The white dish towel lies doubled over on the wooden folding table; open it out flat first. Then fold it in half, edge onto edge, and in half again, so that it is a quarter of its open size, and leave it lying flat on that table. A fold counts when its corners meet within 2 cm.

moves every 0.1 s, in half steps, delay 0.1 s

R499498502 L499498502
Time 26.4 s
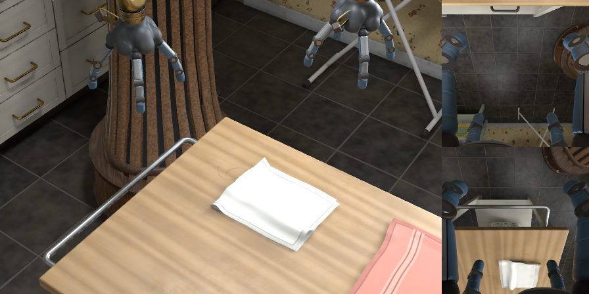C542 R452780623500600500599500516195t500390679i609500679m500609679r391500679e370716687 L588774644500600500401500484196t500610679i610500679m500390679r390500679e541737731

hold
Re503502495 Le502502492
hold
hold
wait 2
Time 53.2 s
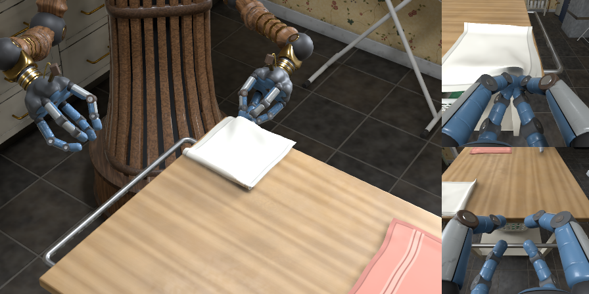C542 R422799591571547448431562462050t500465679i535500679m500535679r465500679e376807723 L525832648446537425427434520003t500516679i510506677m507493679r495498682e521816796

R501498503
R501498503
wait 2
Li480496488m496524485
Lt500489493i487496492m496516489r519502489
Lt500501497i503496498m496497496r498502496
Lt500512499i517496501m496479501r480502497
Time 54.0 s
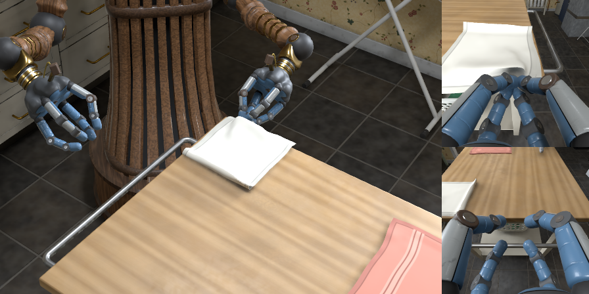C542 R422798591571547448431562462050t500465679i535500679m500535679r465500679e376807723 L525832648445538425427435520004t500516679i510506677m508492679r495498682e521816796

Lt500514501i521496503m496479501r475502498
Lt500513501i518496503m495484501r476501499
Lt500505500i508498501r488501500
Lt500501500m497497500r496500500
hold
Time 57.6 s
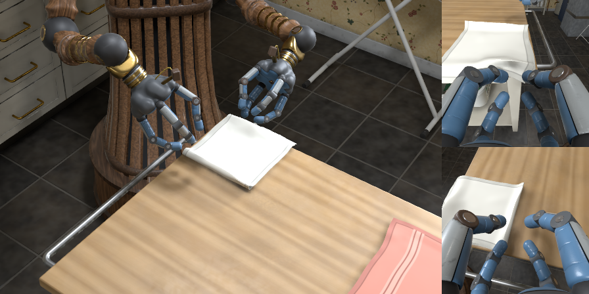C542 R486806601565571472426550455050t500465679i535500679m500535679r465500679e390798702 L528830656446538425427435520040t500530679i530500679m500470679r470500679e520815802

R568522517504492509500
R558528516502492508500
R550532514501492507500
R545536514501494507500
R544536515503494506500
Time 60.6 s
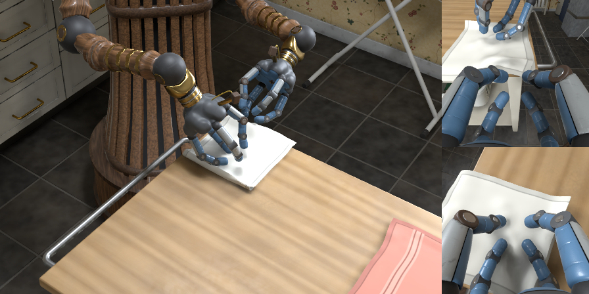C542 R513825605557581484426542448045t500465679i535500679m500530677r468497677e403791691 L528830656446538425427434520040t500530679i530500679m500470679r470500679e520815802

R496506486m498510504r493506503
R495508493500500500500m499511504r493507503
Rm499512504r492507503
hold
Rm498513504r491508503
Rm498513504r491508503 L493488496503500499500
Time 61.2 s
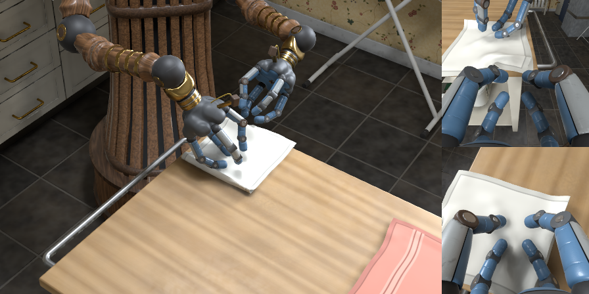C542 R513824603557581484426542448047t500465679i535500679m500531678r468498678e404789689 L528830656446538425427434520040t500530679i530500679m500470679r470500679e520815802

Rm498514505 L484470487507500495500
Rr490508503 L478456478511502492500
Rm498514505r490508503 L477452476512502491500
Rm498514504r490508503 L477454476512500491500
Rm498515504r490508503 L479456477511500492500
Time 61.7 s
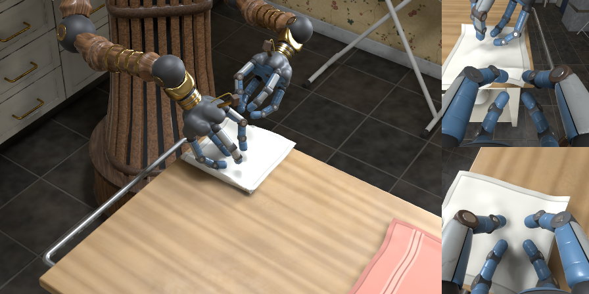C542 R513824603557581484426542448048t500465679i535500679m500533678r467499678e404789689 L524822652447545428424437516040t500530679i530500679m500470679r470500679e521816795

Rr489508503 L476462473511500492500
L473476467508500493500
Rm497515505 L469490462507500495500
L468500459507500495500
Rr489507504 L467502457506500494500
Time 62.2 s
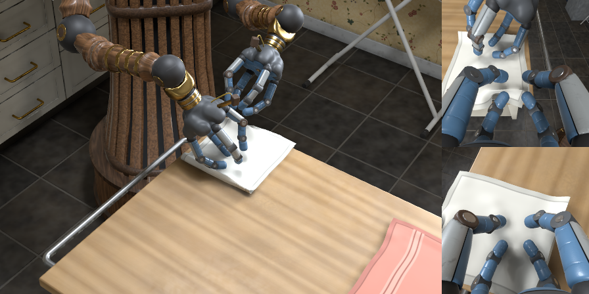C542 R513824603557581484426542448049t500465679i535500679m501534678r466500678e404789689 L517815643451555433420441510040t500530679i530500679m500470679r470500679e522817782

R496512500r489507504 L469504457506500494500
Rr488507504 L474506465507500495500
L482514479
L490518492501500498500
Rm496515505 L499522502
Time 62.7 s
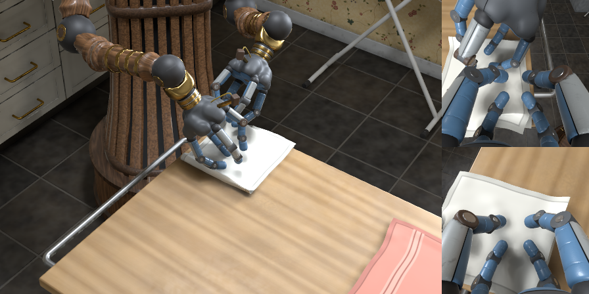C542 R513824603557581484426542448050t500465679i535500679m501535679r466500679e404789689 L510817633453561436418444507040t500530679i530500679m500470679r470500679e522816771

L503520506
L506518510
Rr488506504 L510512515
L513504521
L516500525
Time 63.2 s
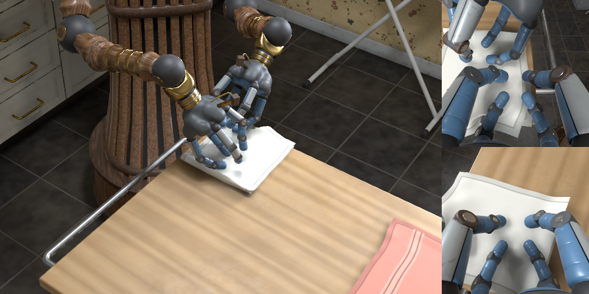C542 R513824603557581484426542448050t500465679i535500679m500535679r466501679e404789689 L511822635453561436417444507040t500530679i530500679m500471679r470500679e522817774

Rm496514504 L516500525
Rr488505504 L516500525
L516500525
L518500526
L518500526499500502500
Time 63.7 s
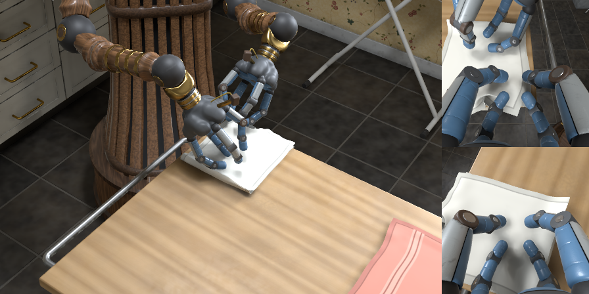C542 R513824603557581484426542448050t500465679i535500679m500535679r465501679e404789689 L516823642454561436417444507040t500530679i530500679m500470679r470500679e522817780

L518504529496500503500
L519508531495500504500
Rm496514504 L522508530493500505500
Rr488504504 L521508532493500505500
L519508531492500507500
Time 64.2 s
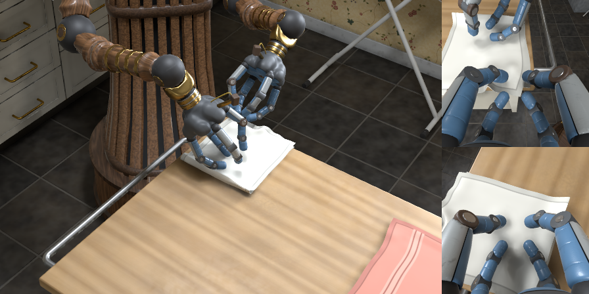C542 R513824603557581484426542448050t500465679i535500679m500535679r465501679e404789689 L522824650452558434419442509040t500530679i530500679m500470679r470500679e522817789

L521512528489500508500e502494542
Rm495514504 L519520527483500511500e502494547
L517524523477500517500
L514522517480500516500
L507510508
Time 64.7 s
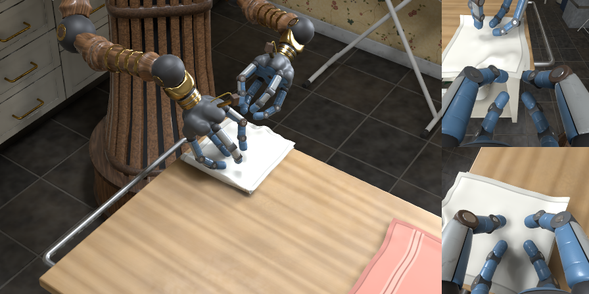C542 R513824603557581484426542448050t500465679i535500679m500535679r465500679e404789689 L527828657447543427425436517040t500530679i530500679m500470679r470500679e521815801

L501502503497500501500
hold
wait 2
Rm496514503r488504503
L496500500
hold
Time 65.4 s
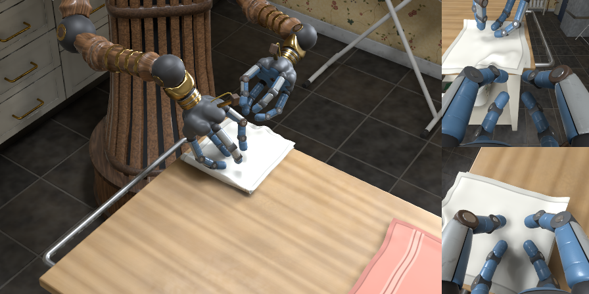C542 R513824603557581484426542448050t500465679i535500679m500535679r465500679e404789689 L528829658445538425427434520040t500530679i530500679m500470679r470500679e521815803

Rr488503504
hold
hold
Rm496513504 L493504484
L487512470
Rm496513505 L486510467
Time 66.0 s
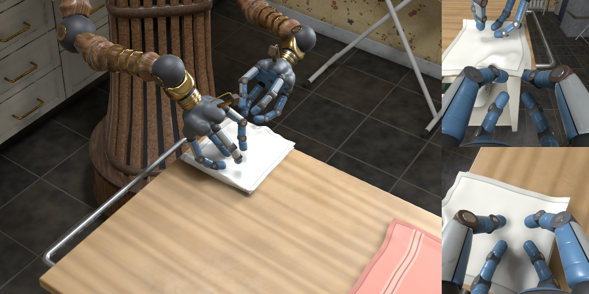C542 R513824603557581484426542448051t500465679i535500679m500535678r465500678e404789689 L527830655445537425427434520040t500530679i530500679m500470679r470500679e521815802

L487504474
L488502480
L489500483
Rr488504504 L491500491
hold
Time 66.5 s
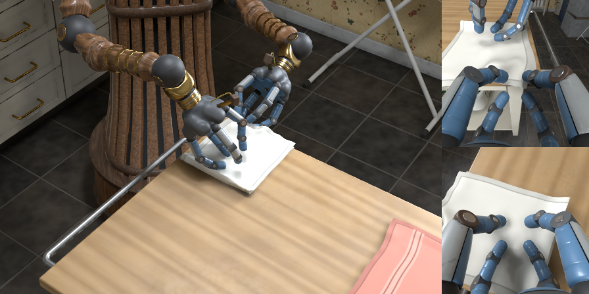C542 R512824603557581484426542448050t500465679i535500679m500535679r465500679e404789689 L524831649445537425427434520040t500530679i530500679m500470679r470500679e522816797

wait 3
Rm496513504
Lt500495500i495500500m500506500r505500500
Rr489504504
Lt500495500i495500500m500506500r505500500
Lt500495500i494500500m500506500r505500500
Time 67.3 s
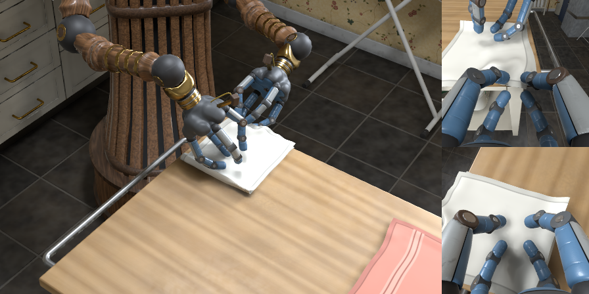C542 R512824603557581484426542448050t500465679i535500679m500535679r465500679e404789689 L524832649445538425427434520031t500525679i526500679m500475679r474500679e521816797

Lt500495500i494500500m500506500r505500500
L498498499t500495500i494500500m500506500r506500500
Lt500495500i494500499m500507499r506500499
Lt500495500i494500499m500507499r506500499
Lt500495500i494500500m500506500r505500500
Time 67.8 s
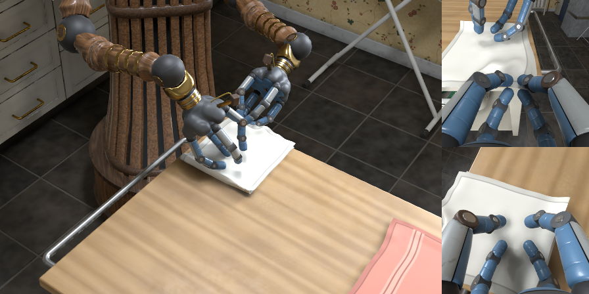C542 R512824603557581484426542448050t500465679i535500679m500535679r465500679e404789689 L524831649445538425427434520015t500518679i518500679m500483679r482500679e522816797

Lt500495500i495500500m500505500r505500500
Lt500495500i494500500m500506500r505500500
L499500502t500494499i493500499m501508498r506500499
Lt500493499i493499499m501509500r507501499
Lt500494499i491499500m501510500r507501499
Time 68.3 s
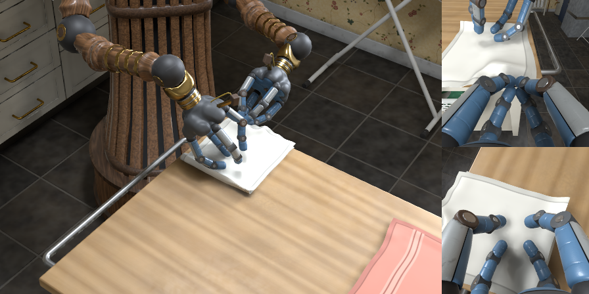C542 R512824603557581484426542448050t500465679i535500679m500535679r465500679e404789689 L524831649445537425427434520005t500513680i513501681m499488681r486499680e521816797

Lt500498498i490499499m501510498r509501499
Li489499498r511501500
L497502498500500500500t500488494i484498491m501516492r515501492
Lt500474486i467498476m500534478r532500476
Lt500464476i453498459m500548461r545500459
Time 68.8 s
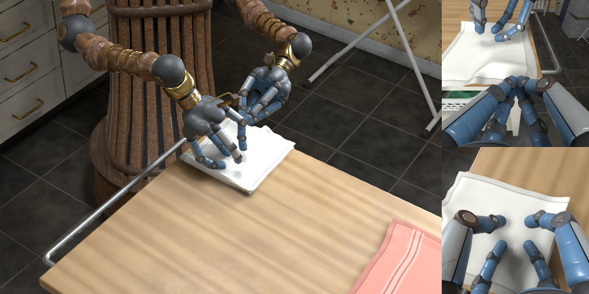C542 R512824603557581484426542448050t500465679i535500679m500535679r465500679e404789689 L524831649446537425427434520001t500512681i510502683m500492683r489500683e521816797

Lt500464473i449499454m499552455r548500455
Li449499455r547500457
Lr546500458
hold
Rr489504504
L497500498
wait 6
Rm496512504
hold
hold
R497500501 L494492494
R496484503 L490484490
R492474502 L487482486
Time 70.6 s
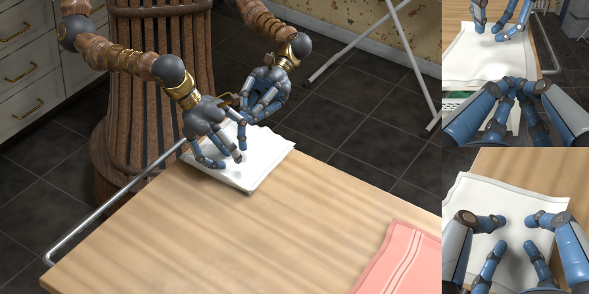C542 R512823603557581484426542448052t500465679i535500679m499537680r463501680e404789689 L524831649446537425427434520000t500509680i509501682m500493682r490500681e521816797

R479468500499500497500m500505501r496500501 L486480488
R449466501499502493500m502494498r506497498 L482476483501500498500
R420470504500506488500m503490497r509497497e452526533 L477472476
R404474499499506486500m503491497r508497497e446532543 L473478474501502498500
R400476499499506486500m502494498r505499498e453530547 L481482480502500497500
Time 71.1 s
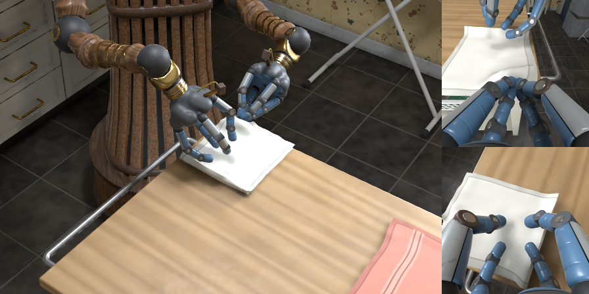C542 R503815603560578482426545449056t500465679i535500679m498540681r460501681e397792693 L522826645446539425427435519000t500509679i510501682m500493682r490500680e522817793

R401474502499506486500e459528546 L487480486502500497500
R404472504499506486500e462526543 L489478487504500497500
R404474504499506486500e468522542 L489480487504500497500
R401474502499506486500e470518538 L487482486504500497500
R402474500499504486500 L485482485504500497500
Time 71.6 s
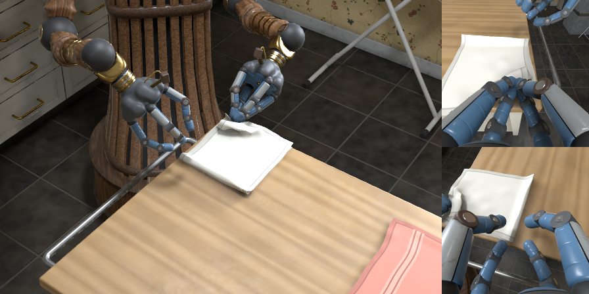C542 R475808603569568476430554453050t500465679i535500679m500535679r465500679e386801707 L517821640447543427425436517000t500509679i510501682m500493682r490500680e522817787

R402474500499504486500 L487482486504500497500
R401476502499506486500 L487480486504500497500
R408476501500506488500 L487480486504500497500
R444486501499502493500 L493488492
R484494500
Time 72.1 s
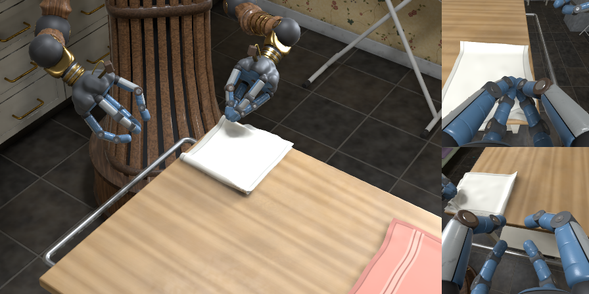C542 R449801603576558471435562456050t500465679i535500679m500535679r465500679e380805717 L514816636448547428423437514000t500509679i510501682m500493682r490500680e522817781

R502498501
Lt500472480i458500464m499540463r540500467
Lt500477484i465500472m499533471r532500475
Lt500483489i473501480m498525479r524501482
L501498503t500490494i483502488m498517488r515502490
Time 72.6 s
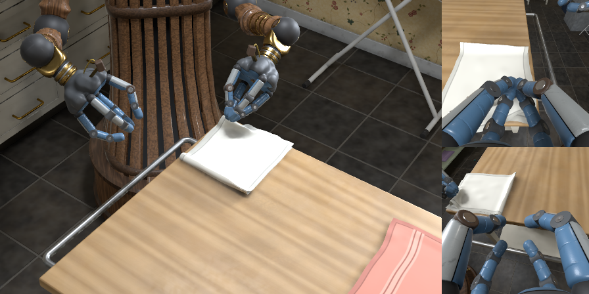C542 R447800603577557471436563455050t500465679i535500679m500535679r465500679e380805717 L514816635448547429423438514000t500508679i510500681m500491681r490499680e522817780

L503498504t500497498i492502495m497507495r506503496
Lt500498497i493502495m497506495r505503496
L501500503t500497497i493501495
Lr506503496
Lt500496498i493501496
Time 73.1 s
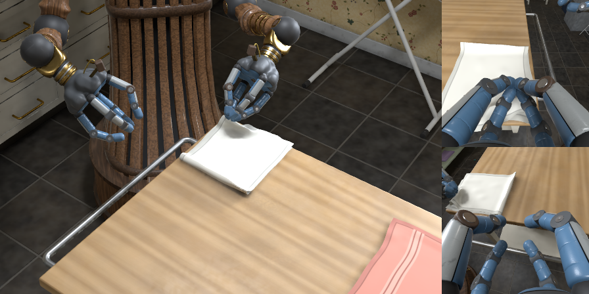C542 R447800603577557471436563455050t500465679i535500679m500535679r465500679e380805717 L514816635448547428423438514001t500510678i511500680m499489680r487501679e522817780

R501498503 L497498498501500498500t500499498i496501497m499504497r504502497
L489498491505500496500t500509500i506501499m499493499r494502499
L484498487508500493500t500519500i518501499m499482500r483502500
L484498484508500493500t500520500i521500500m499478500r480501500
L483498486508500493500t500513500m500484501r485500501
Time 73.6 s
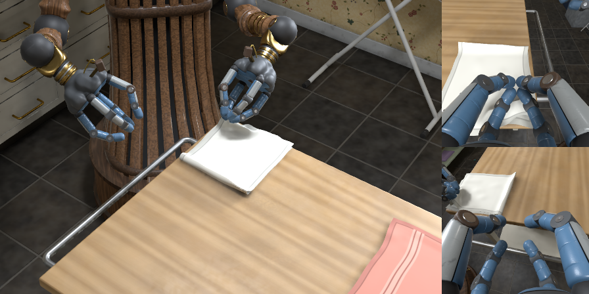C542 R447800603577557471436563455050t500465679i535500679m500535679r465500679e380805717 L512816633450551430421439512016t500519678i517500679m498484678r482503678e522817777

L483498486508500493500i508500500r493499500
L484498487510500494500t500500501i502500500m501498500r499499500
L486498488508500493500i499500500m501500500r501499500
L489504491507500495500r501499500
L494512494t500499500m501501500r501499500
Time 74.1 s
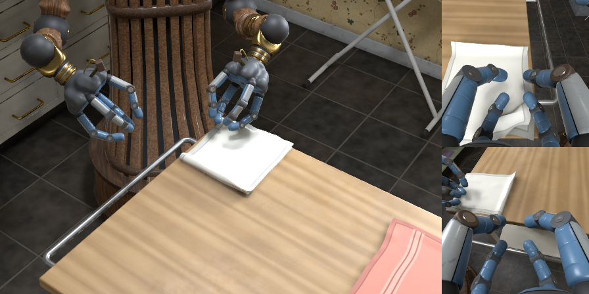C542 R447800603577557471436563455050t500465679i535500679m500535679r465500679e380805717 L507816629453560435418444507043t500531679i532500679m498469679r468502679e521816769

L497518501i499500500
L502520505r501499500
L506520510
L510514515t500499500i499500500m501501500r501499500
L514508519
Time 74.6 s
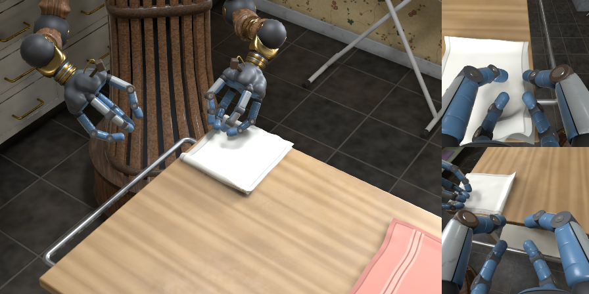C542 R447800603577557471436563455050t500465679i535500679m500535679r465500679e380805717 L507821629454561436417444506042t500531679i531500679m499470679r469500679e521816770

L518504526
L520500530
L520498530
L520500530
L520500530
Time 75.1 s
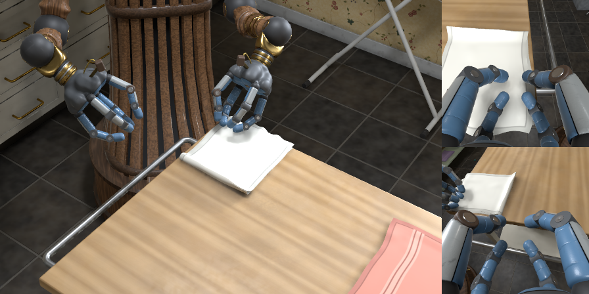C542 R447800603577557471436563455050t500465679i535500679m500535679r465500679e380805717 L512822636454561436417444506040t500530679i530500679m500470679r470500679e522817776

L520498530
L520500530
L520500530
L520502530
L522504530496500503500
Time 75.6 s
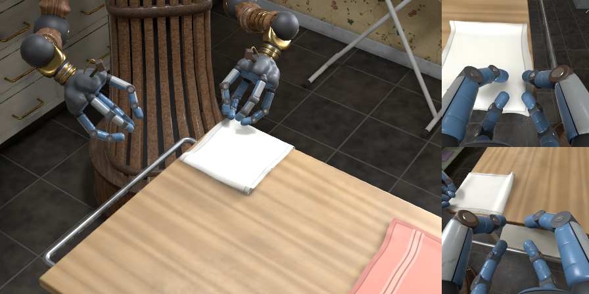C542 R447800603577557471436563455050t500465679i535500679m500535679r465500679e380805717 L517822643454561436417444507040t500530679i530500679m500470679r470500679e522817782

L522506530492500507500
L521508532489500508500
L523510533486500508500
L522512530485500510500
L520512530487500511500
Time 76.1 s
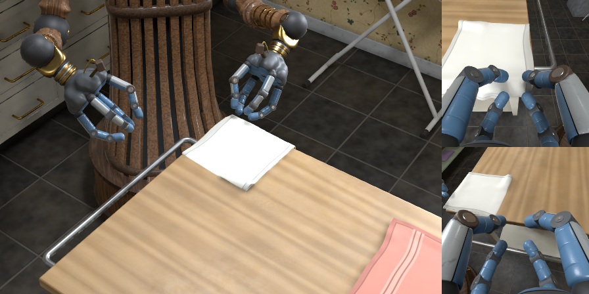C542 R447800603577557471436563455050t500465679i535500679m500535679r465500679e380805717 L523824652451553431420441511040t500530679i530500679m500470679r470500679e522816793

L518514526483500514500
L512516520477502517500
L509516517473500519500
L510518515471500518500
L508514514479500513500
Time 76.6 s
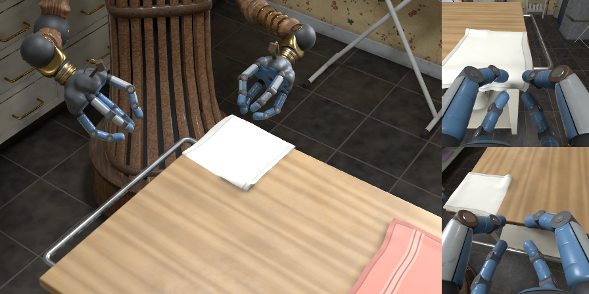C542 R447800603577557471436563455050t500465679i535500679m500535679r465500679e380805717 L527828657444532423429433523040t500530679i530500679m500470679r470500679e520815804

L505506507489498508500
hold
hold
hold
hold
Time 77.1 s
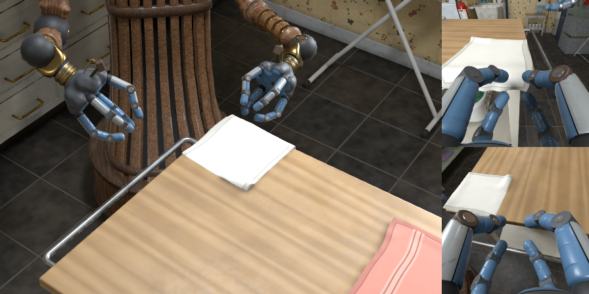C542 R447800603577557471436563455050t500465679i535500679m500535679r465500679e380805717 L528829659443520420434431530040t500530679i530500679m500470679r470500679e519814806

hold
hold
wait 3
R540504506500498504500
R580508508501496507500
R595510509501496510500e517492477
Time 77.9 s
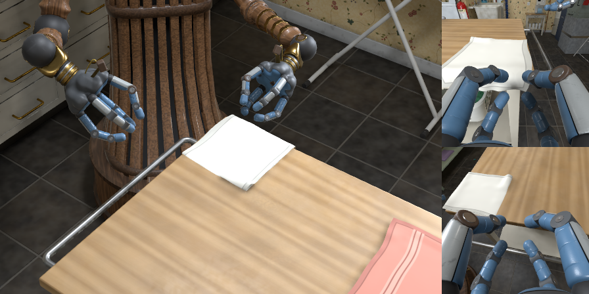C542 R450801603576558472436562455050t500465679i535500679m500535679r465500679e381805716 L528829659443521420434431530040t500530679i530500679m500470679r470500679e519814806

R591510509499496511500e516490475
R590510511499496511500e522488473
R590508511500496509500e524486470
R591508509500496509500
R591510509500496509500
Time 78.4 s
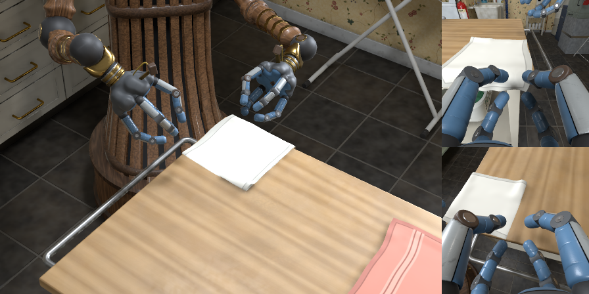C542 R476804605571566475432556452050t500465679i535500679m500535679r465500679e386802709 L528829659443520420434431530040t500530679i530500679m500470679r470500679e519814806

R588510510498494508500
R585510511498494508500
R576514512500496509500
R565520515500498509500e526484473
R555526517501498510500
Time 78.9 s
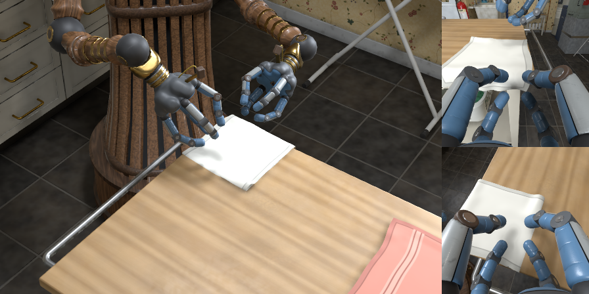C542 R500808607566572479430550449050t500465679i535500679m500535679r465500679e395797699 L529829659443520420434431529040t500530679i530500679m500470679r470500679e519814807

R546528516501498510500
R543530517502498508500
R543530517502498508500
R541530516501498510500
R539528517502498508500
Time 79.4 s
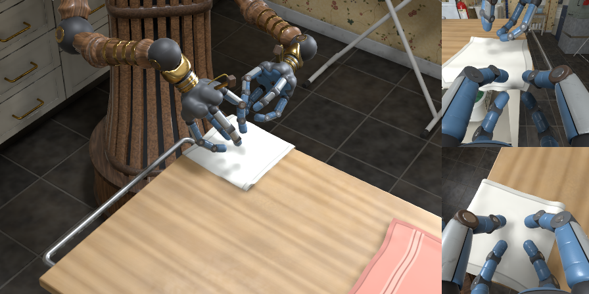C542 R514817611560578482427544448050t500465679i535500679m500535679r465500679e402794695 L529829659443520420434431529040t500530679i530500679m500470679r470500679e519814807

R523516513
R504504505499500502500
hold
hold
hold
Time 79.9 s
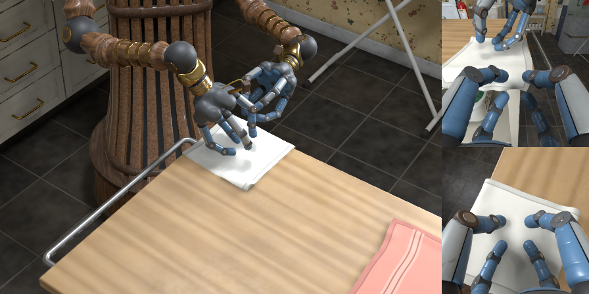C542 R519821614556581484425541448050t500465679i535500679m500535679r465500679e406793693 L529829659443520420434431530040t500530679i530500679m500470679r470500679e519814807

hold
R499502502
R499506502
R499510502
R497512501
R497514501
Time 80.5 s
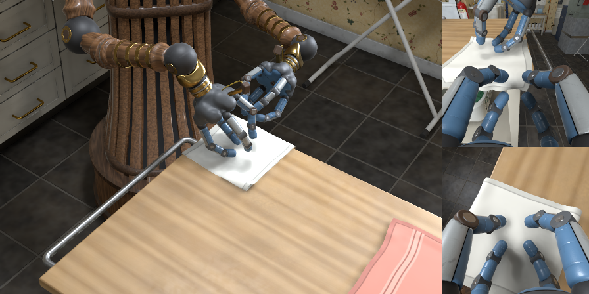C542 R519823613556581484425541448050t500465679i535500679m500535679r465500679e406793694 L529829659443520420434431530040t500530679i530500679m500470679r470500679e519814807

R496514503499498497500
R497514498m499502501
R496510491500500500500r497502501
R497506485m497506502r496504502
R497506480r495505502
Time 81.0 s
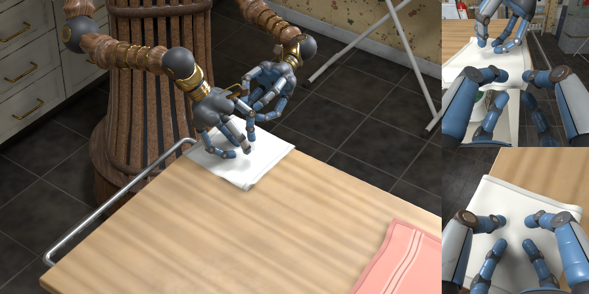C542 R518825613557581484426542447045t500465679i535500679m501530677r469497677e406793694 L528829659443520420434431530040t500530679i530500679m500470679r470500679e519814806

R496506479m498509503r494506503
R495506481m498510504r493506503
R493504480m498511504r493507503
R493506480m498511504r493507503
R494508485m499511504r493507503
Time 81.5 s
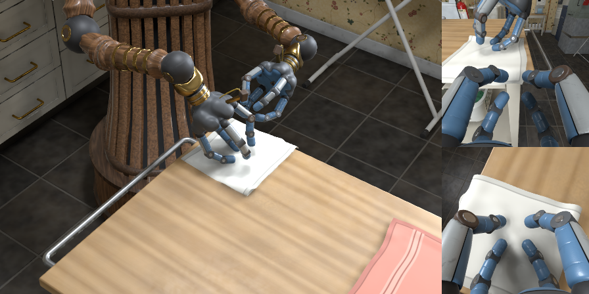C542 R518824607557581484426542448047t500465679i535500679m500531677r467497678e407791691 L529829659443520420434431530040t500530679i530500679m500470679r470500679e519814806

R495508493m499511504r493507503
Rm499512504
Rr492508502
Rm499512504
Rr492508502
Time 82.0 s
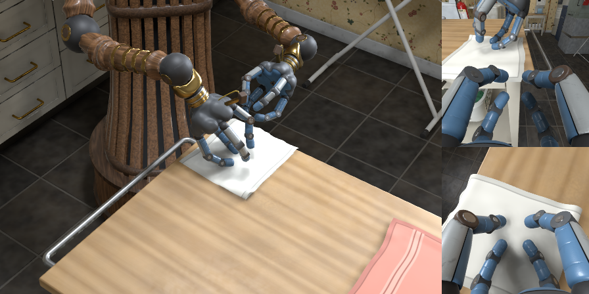C542 R517824605557581484426542448048t500465679i535500679m500533678r467499679e407790690 L529829659443520420434431530040t500530679i530500679m500470679r470500679e519814806

Rm498512504
hold
R495508497m498512504r492507503
R492508493m498513504
R490508490r492507503
R490508490r492507503
